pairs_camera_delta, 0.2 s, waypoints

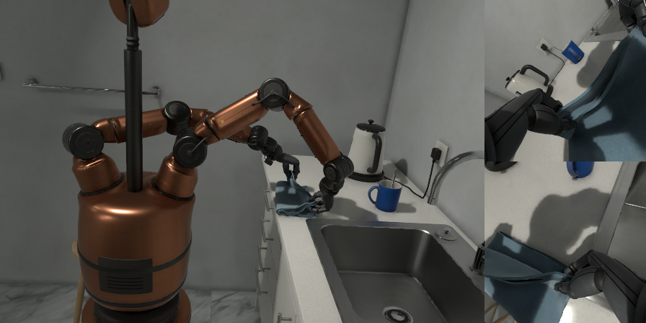R 235 141 1468, -67 26 70, 61 73 31, 1, tips 9 31 105, 15 44 106, 4 46 106, -10 38 101. L 192 67 1629, 16 91 39, -97 22 -10, 0, tips 12 -30 106, 16 -43 106, 3 -41 106, -10 -39 103. Camera 1590, 7 -93 -35

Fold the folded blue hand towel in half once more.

R: position x=+0 y=+0 z=+0 rotation rx=+0.1 ry=+0.0 rz=+0.1 grip=-1 thumb thumb_x=+5 thumb_y=+20 thumb_z=-8 index index_x=+1 index_y=-13 index_z=-5 middle middle_x=+0 middle_y=-6 middle_z=-3 ring ring_x=+0 ring_y=+0 ring_z=+0 | L: position x=+8 y=+8 z=+5 rotation rx=+0.1 ry=+0.0 rz=-0.1 grip=+1 thumb thumb_x=+3 thumb_y=-25 thumb_z=-10 index index_x=+0 index_y=+14 index_z=-6 middle middle_x=+1 middle_y=+7 middle_z=-3 ring ring_x=+0 ring_y=+0 ring_z=+0
